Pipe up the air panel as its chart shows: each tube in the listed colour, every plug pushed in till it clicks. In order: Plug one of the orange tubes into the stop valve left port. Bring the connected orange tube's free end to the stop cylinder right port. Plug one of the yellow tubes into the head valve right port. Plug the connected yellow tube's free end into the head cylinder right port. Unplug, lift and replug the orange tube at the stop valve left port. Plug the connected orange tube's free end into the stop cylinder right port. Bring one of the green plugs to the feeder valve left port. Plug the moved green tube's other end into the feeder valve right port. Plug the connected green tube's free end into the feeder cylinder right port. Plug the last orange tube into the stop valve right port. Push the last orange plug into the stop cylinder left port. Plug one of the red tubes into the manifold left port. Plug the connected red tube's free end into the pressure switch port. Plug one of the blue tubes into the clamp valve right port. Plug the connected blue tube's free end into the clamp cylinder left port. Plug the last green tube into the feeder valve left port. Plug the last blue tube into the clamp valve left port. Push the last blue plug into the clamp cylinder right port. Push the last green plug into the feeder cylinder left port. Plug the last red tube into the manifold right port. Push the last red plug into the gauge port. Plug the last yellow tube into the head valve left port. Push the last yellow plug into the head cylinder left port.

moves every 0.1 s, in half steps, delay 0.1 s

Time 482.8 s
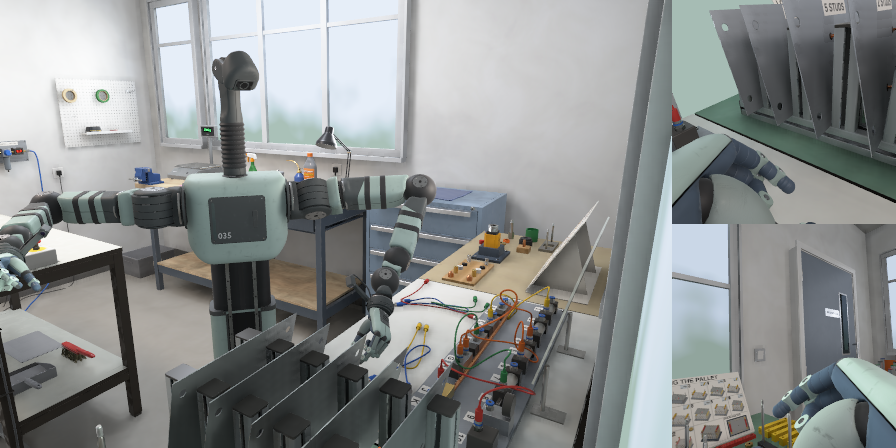C515 R361582446584541464484455412017t512519604i513560605m506536562r492534555e306569553 L513638484440573468455503589016t512481605i513440605m505464562r492466555e557561571

B501502554
B501502541
B501501524
hold
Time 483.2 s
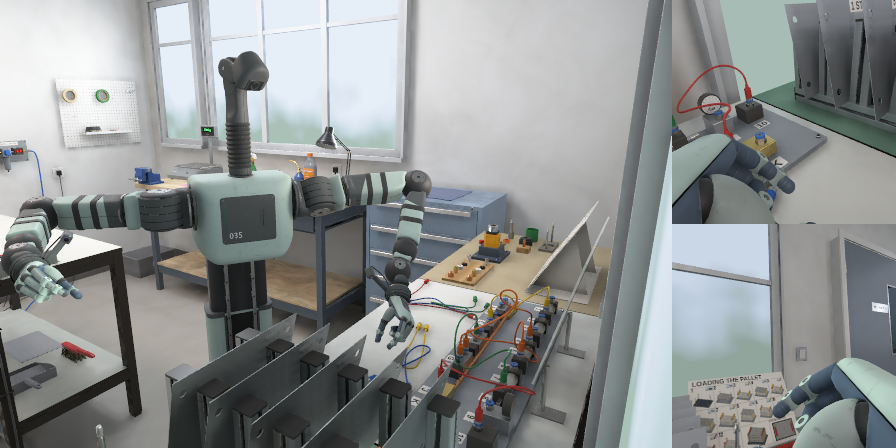C515 R385582437588541478499455411017t512519604i513560605m506536562r492534555e313569534 L528638499446573458441503581016t512481605i513440605m505464562r492466555e557562592

hold
hold
hold
hold
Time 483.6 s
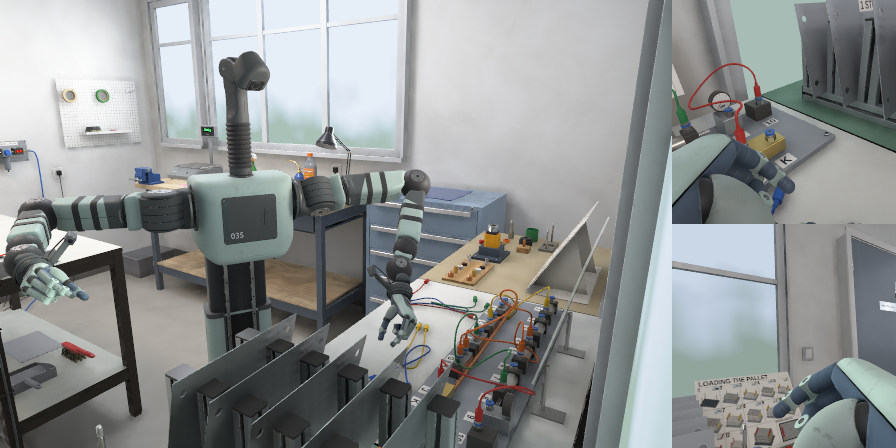C515 R386582436589541479500455411017t512519604i513560605m506536562r492534555e313569532 L529638500447573457440503580016t512481605i513440605m505464562r492466555e557562594

hold
L498528499
L496554495500502500500
L495558494
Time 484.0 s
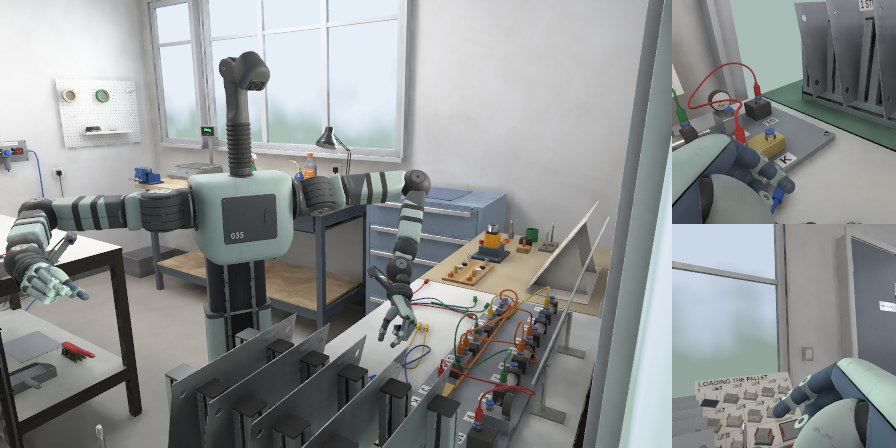C515 R386582437589541479500454411017t512519604i513560605m506536562r492534555e313569532 L529643500446573458440503580016t512481605i513440605m505464562r492466555e558563587

L497546498
L498526503
hold
hold
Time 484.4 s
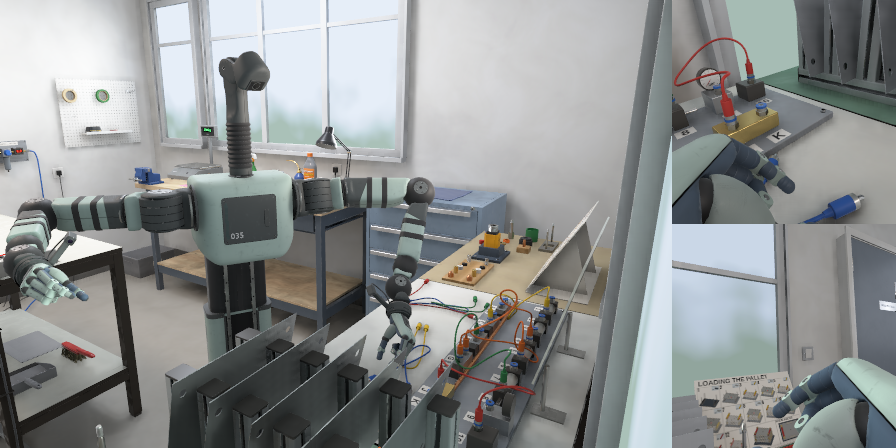C515 R387582436589541479500455411017t512519604i513560605m506536562r492534555e313569532 L529651499446573458441503581016t512481605i513440605m505464562r492466555e558566581

hold
L487506485500498500500t501497500i500501500
L471514468t501498500i499500500
L467526467502498501500t501491498i501507499r500500499
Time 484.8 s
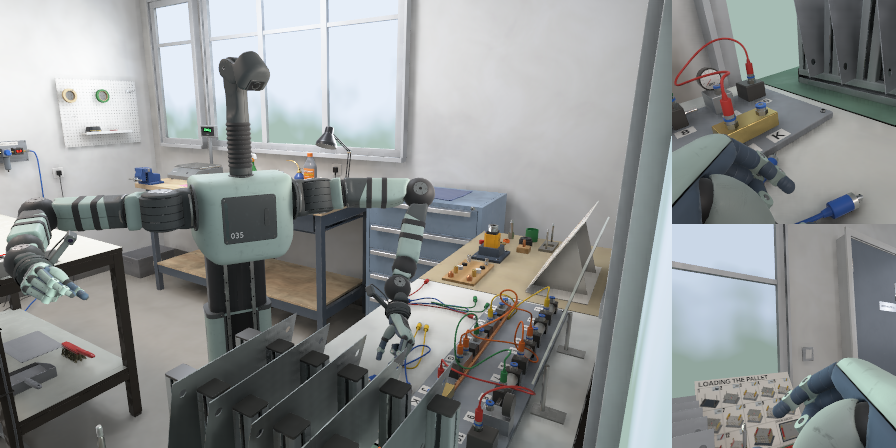C515 R386582437589541479500454411017t512519604i513560605m506536562r492534555e313569532 L528651498447573458440503580016t512480605i513440605m505464562r492466555e558566579

L471532475502496501500t500499500i500501500r500500501
L483530487t500499500i500501500r500500501
L492520497499498502500t501491498i501509498m500500499r500500499
L500510503t500502500i499500500m500500501r500500499
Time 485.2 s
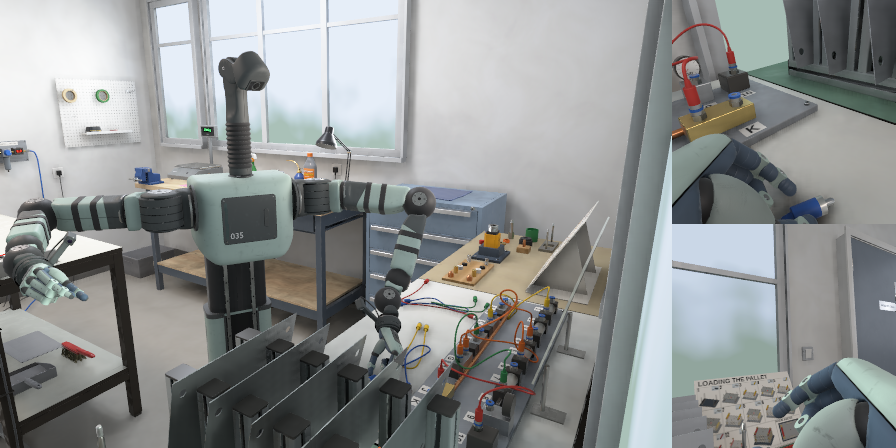C515 R386582436589541479500455411017t512519604i513560605m506536562r492534555e313569532 L522658492447573457439502579011t513476604i513442605m505464562r492466556e556571568

Li499499500
L500504503t497507501i499495501r500500501
Lt497506501
L500504503501500498500t497506501i499495502
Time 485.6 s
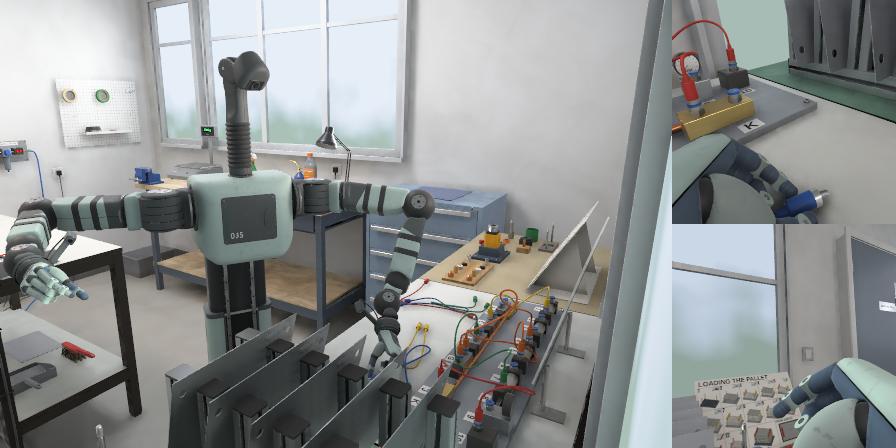C515 R386582437589541479500455411017t512519604i513560605m506536562r492534555e313569532 L522658492447572456438502579007t515475604i513446604m505464563r492466555e556572567

Lt496506501
Lt496506501
Lt496504501i499497501
L501508506t498497500i500503500
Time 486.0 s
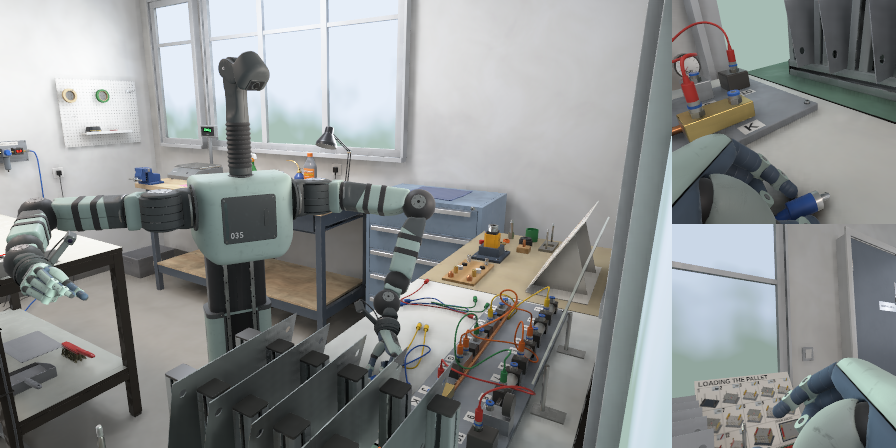C515 R386582437589541479500455411017t512519604i513560605m506536562r492534555e313569532 L522658492447573456438503579011t514478604i513444606m505464563r492466556e556572567

L504508505t498495500i500506500
L505510504i500507500
Lt498495500i500508500
Lt498495500i500508499
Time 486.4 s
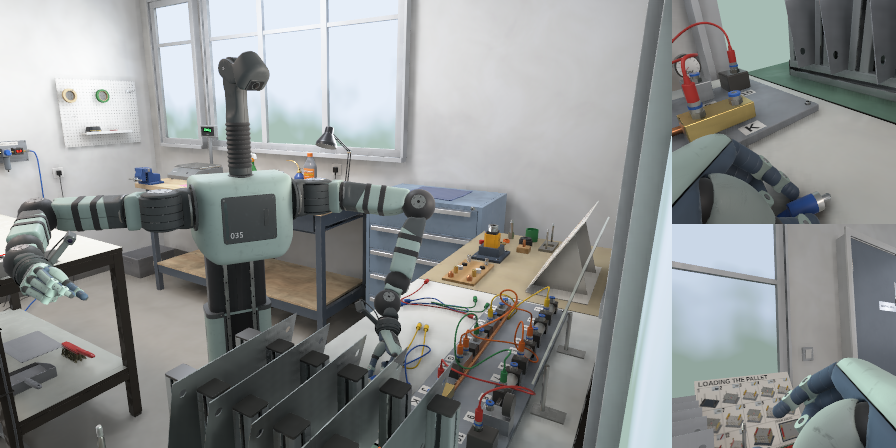C515 R386582437589541479500455411017t512519604i513560605m506536562r492534555e313569532 L522658491447572456438503579007t514475605i513447606m505464563r492466556e556572567

Lt499495500i501509499
Lt499495498i501509497m500500499
Lt499489496i502515495m500500498r500500498
Lt499483493i503520491m500500497
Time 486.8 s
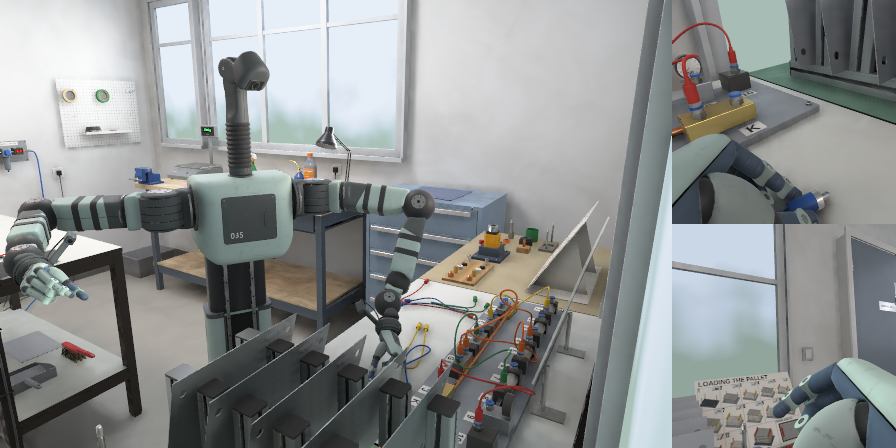C515 R386582437589541479500455411017t512519604i513560605m506536562r492534555e313569532 L522658491447572456438503579003t515473605i514450607m505464563r492466556e556572567

Lt500482493i503520491m500500497r500500497
Lt500482493m500500497
Lt500482494i503520492m500500497r500500498
Lr500500498
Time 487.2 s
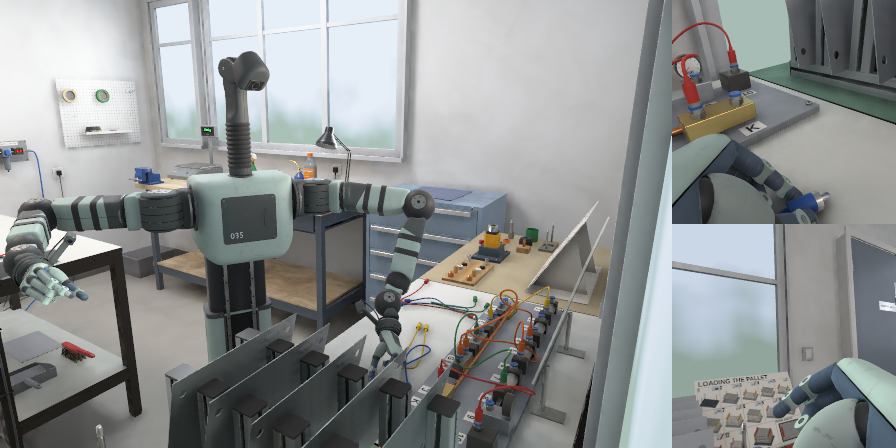C515 R386582437589541479500455411017t512519604i513560605m506536562r492534555e313569532 L522658491447572456438503579002t515472604i514452606m505464559r492466553e556572567

Lm500500497r500500498
L500508507
L501498508t501478491i504525488m500500497r500500498
L504482511r500500498
L509452512t501477491i504526488m500499498
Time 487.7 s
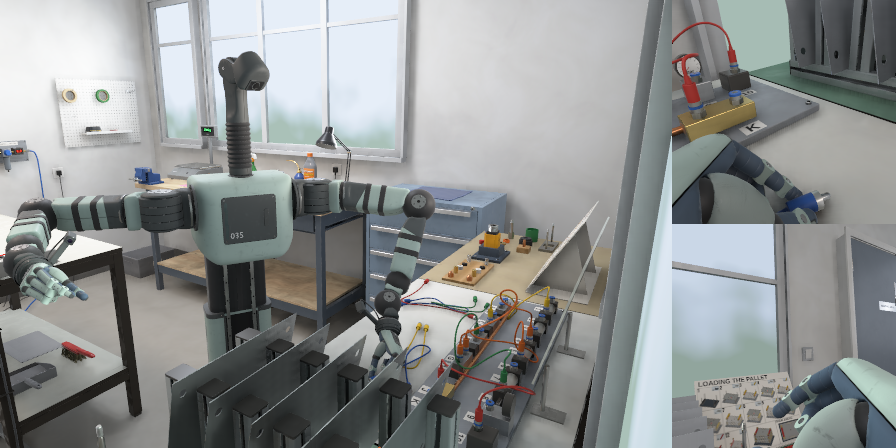C515 R386582436589541479500455411017t512519604i513560605m506536562r492534555e313569532 L522658492447573456438502579002t514472604i514451606m505464555r492466550e556571567

L513426515t500484494i503519492r500499498
L519410522492500497500t500489496i502513495m500499499e508460589
L522400524482502494500
L523404525476502492500t502488496r500499499
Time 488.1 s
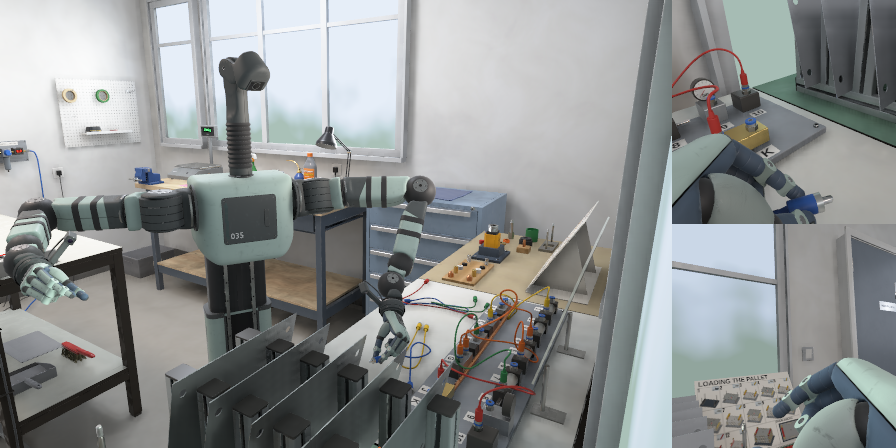C515 R386582436589541479500455411017t512519604i513560605m506536562r492534555e313569532 L525644494448573455438504578003t512473605i516452606m505463553r492465548e558563580

L522418524473502492500t504486496i502514495
L519426522473504492500t503487496i502512496r500499499
L519420522470504493500e448604627
L522408527466504492500e438596604
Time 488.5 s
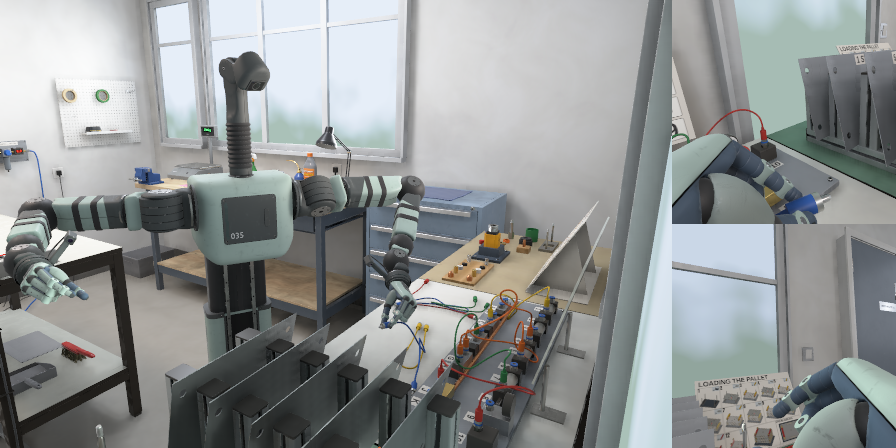C515 R387582437589541479500455411017t512519604i513560605m506536562r492534555e313569532 L530623499451564441441526577003t514473605i513452606m505462553r492464547e551577615

L529402532464504488500
L525400529463504486500
L522400524463504489500
L520400523463504489500
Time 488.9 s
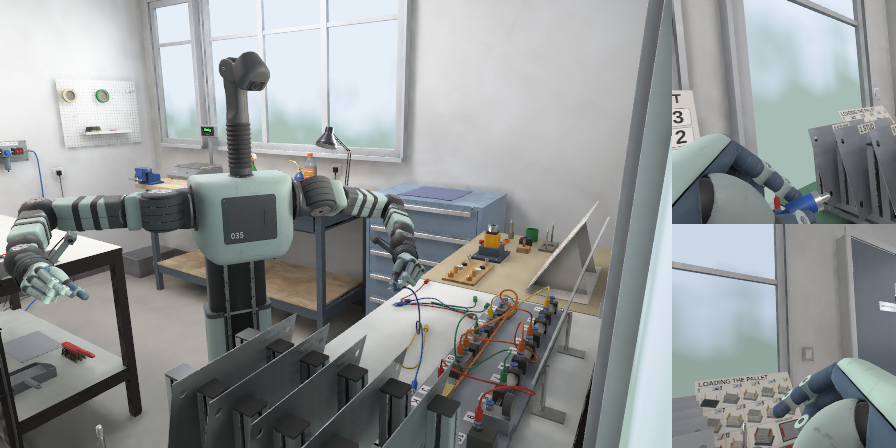C515 R386582437589541479500455411017t512519604i513560605m506536562r492534555e313569532 L535601505454550427447550568003t514473604i513452606m505462553r492464546e540588628

L518398519463504489500
L515398517462504491500
L512396514462502491500
L509396512463502489500e504516485
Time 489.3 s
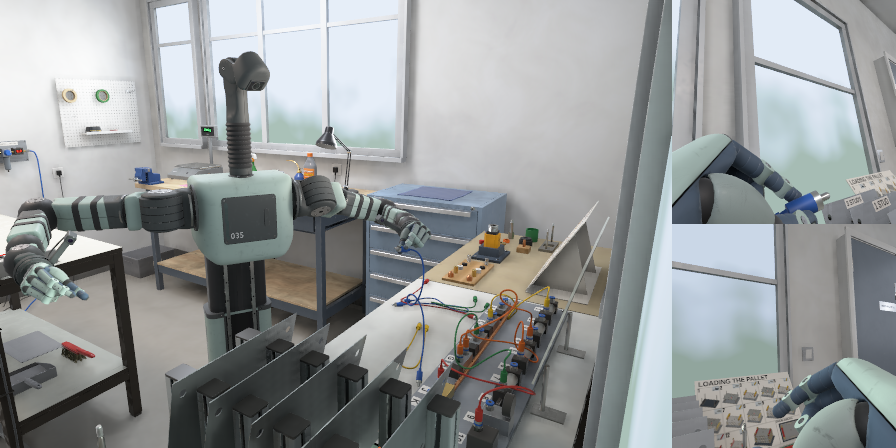C515 R386582437589541479500455411017t512519604i513560605m506536562r492534555e313569532 L539581508455534417452569554003t514473604i513452606m505462553r492464546e538591630

L504396508463504489500
L502396504463504489500
L500400507463504489500
L497404513464504490500
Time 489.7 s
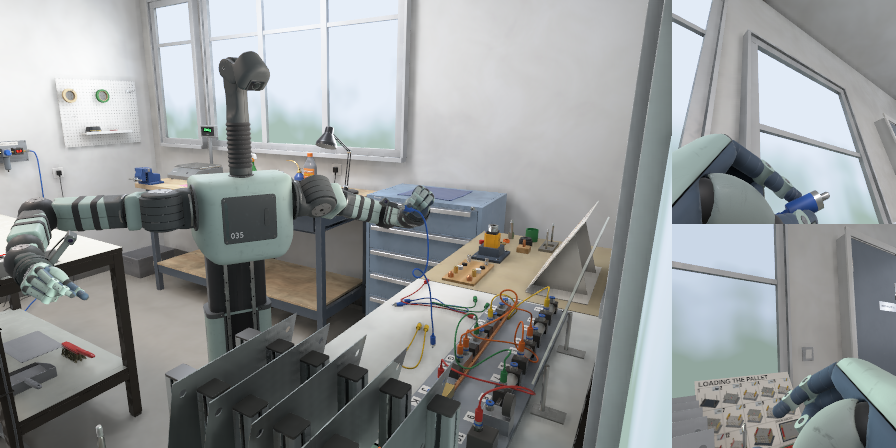C515 R387582437589541479500455411017t512519604i513560605m506536562r492534555e313569532 L540555509455511411461587531003t514473604i513452606m505462553r492464546e541592624

L497420533480500490500
L496442558500494487500
L493468578514488485500
L493488588525484484500i502514495
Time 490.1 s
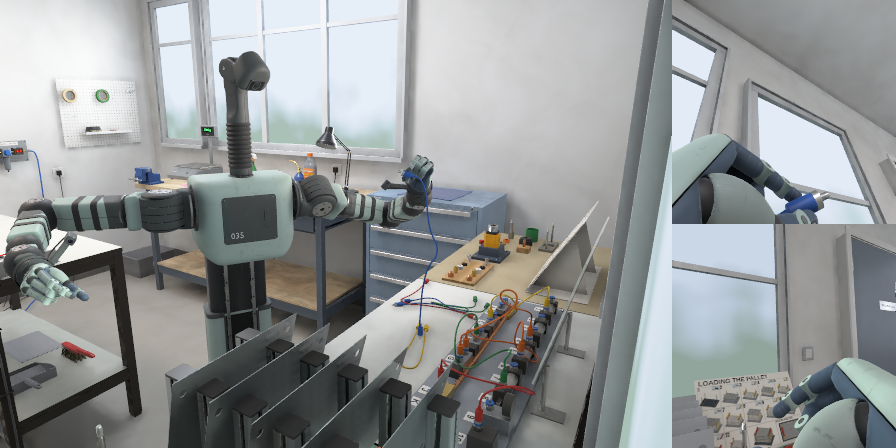C515 R387582436589541479500455411017t512519604i513560605m506536562r492534555e313569532 L540540516456505410467592521003t514473604i513452606m505462553r492464546e541593625

L494498591531482483500t501485495i503516494e448522546
L493502588531480483500t501482494i503519493e453514535
L494502586531482483500t501480492i504521491e456500537
L496502588532482481500t501478491i502523489
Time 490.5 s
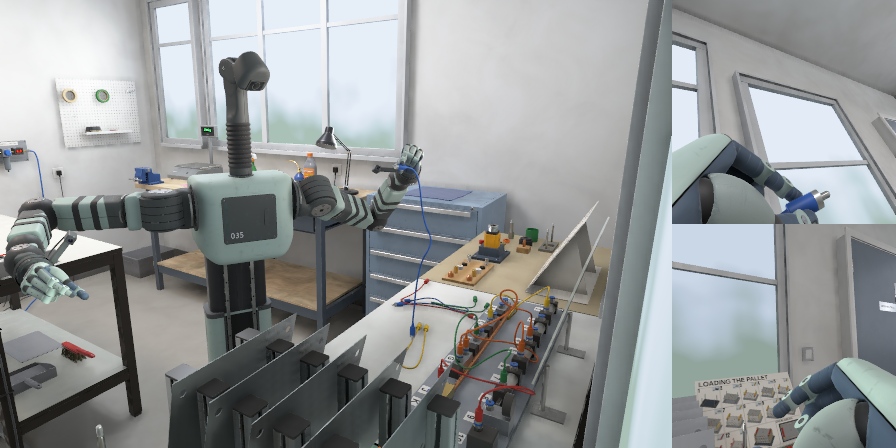C515 R386582437589541479500454411017t512519604i513560605m506536562r492534555e313569532 L539540535470528409475590536003t515473604i515452606m505462553r492464546e529597635

L499504587532482481500t503476490i501525487
L503508585531484483500i503524488
L517518576531484483500
L533532563531482483500t504476490
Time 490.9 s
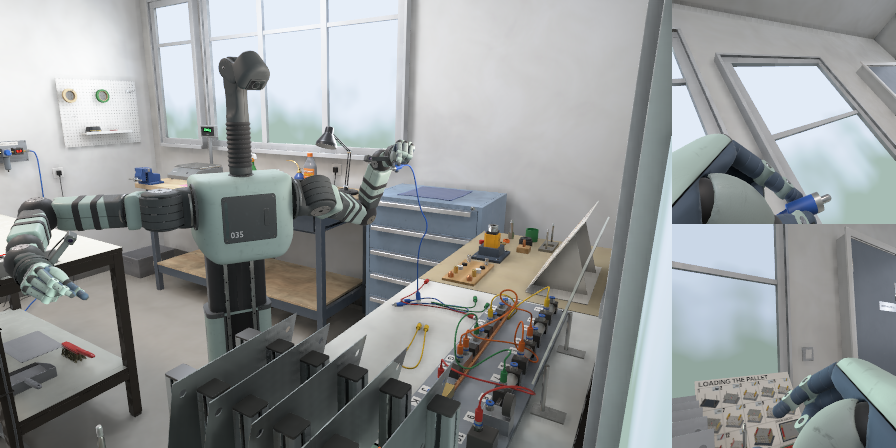C515 R386582437589541479500455411017t512519604i513560605m506536562r492534555e313569532 L539542554487551415480582553003t513473605i513453606m505462553r492464546e521593643

L548544542531482483500
L557550524531484483500
L563554510531484483500t502478491i504522490
L564556506531482483500t502477491
